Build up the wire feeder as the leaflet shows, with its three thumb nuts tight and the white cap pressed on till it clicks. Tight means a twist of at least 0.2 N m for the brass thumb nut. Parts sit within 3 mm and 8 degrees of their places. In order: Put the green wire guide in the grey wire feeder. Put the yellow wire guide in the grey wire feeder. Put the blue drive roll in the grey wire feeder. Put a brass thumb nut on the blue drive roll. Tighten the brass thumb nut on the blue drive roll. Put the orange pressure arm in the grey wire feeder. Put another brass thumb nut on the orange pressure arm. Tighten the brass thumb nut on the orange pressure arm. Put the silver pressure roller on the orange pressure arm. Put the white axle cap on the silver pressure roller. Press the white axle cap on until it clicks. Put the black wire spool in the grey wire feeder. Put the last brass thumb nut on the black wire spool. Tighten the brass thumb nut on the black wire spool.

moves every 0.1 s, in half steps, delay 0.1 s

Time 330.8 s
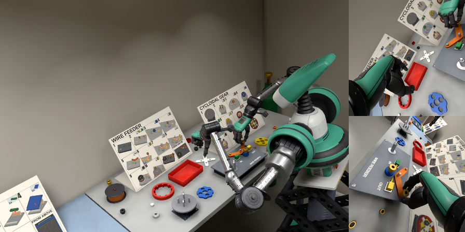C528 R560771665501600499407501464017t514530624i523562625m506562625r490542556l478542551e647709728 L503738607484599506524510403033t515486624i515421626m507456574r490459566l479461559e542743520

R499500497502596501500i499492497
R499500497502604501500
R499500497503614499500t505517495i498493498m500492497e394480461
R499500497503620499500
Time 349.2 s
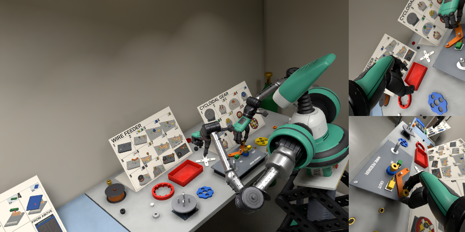C528 R560771665501600500409501458018t514530624i523563625m506563625r490542556l478542551e648713729 L503738607484599506524510403033t515486624i515421626m507456574r490459566l479461559e542743520

R499500497502598501500t500501500i500499500m500499500r500499500
R499500497499574502500t500498500i500500499m500500499
R499500497500498500500t500498500i500501500m500501500r500499500
R501502498501430498500t501498500i500503500m500502500
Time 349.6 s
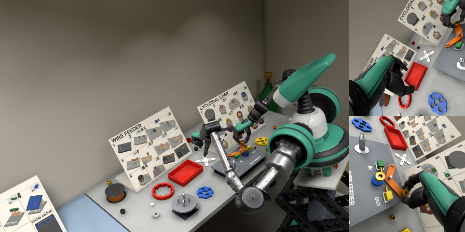C528 R560771665501600499401501510020t513529624i524563625m506564625r490541556l478542551e642716728 L503738607484599506524510403033t515486624i515421626m507456574r490459566l479461559e542743520

R502500501500406500500t501498500i500503500m500502500
R501498503499406502500t500497500m500502500e521504502
R499498502499408502500t500498500
R498498499499408502500i500501500m500501500r500499504l500498503
